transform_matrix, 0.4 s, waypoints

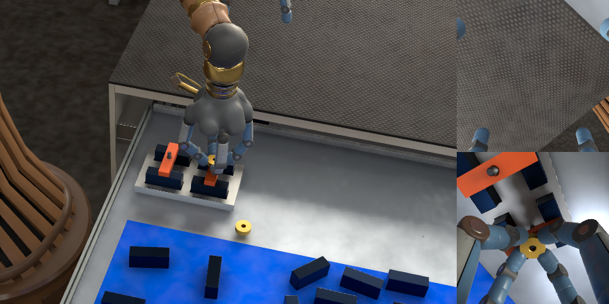R 734 -185 79, 0 0 -100, 88 47 0, 24, tips 0 -21 175, 21 0 176, -1 22 176, -23 -1 177. L 671 94 276, 0 0 -100, 0 -100 0, 195, tips 0 110 179, 110 0 179, 0 -110 179, -110 0 179. Camera 1051 -1282 1147, -19 71 -68, 94 33 8
right matrix: -0.471 0.882 0.001 0.734 0.882 0.471 0.001 -0.185 0.000 0.002 -1.000 0.079; gripper: 0.024; thumb: 0.000 -0.021 0.175; index: 0.021 0.000 0.176; middle: -0.001 0.022 0.176; ring: -0.023 -0.001 0.177
left matrix: 1.000 0.000 -0.003 0.671 0.000 -1.000 0.000 0.094 -0.003 0.000 -1.000 0.276; gripper: 0.195; thumb: 0.000 0.110 0.179; index: 0.110 0.000 0.179; middle: 0.000 -0.110 0.179; ring: -0.110 0.000 0.179

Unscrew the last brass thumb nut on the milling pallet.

right matrix: -0.947 0.321 -0.001 0.735 0.321 0.947 -0.002 -0.186 0.000 -0.002 -1.000 0.080; gripper: 0.009; thumb: 0.000 0.005 0.156; index: -0.020 -0.001 0.143; middle: 0.001 -0.019 0.144; ring: 0.022 0.002 0.141
left matrix: 1.000 0.000 -0.002 0.671 0.000 -1.000 0.002 0.094 -0.002 -0.002 -1.000 0.276
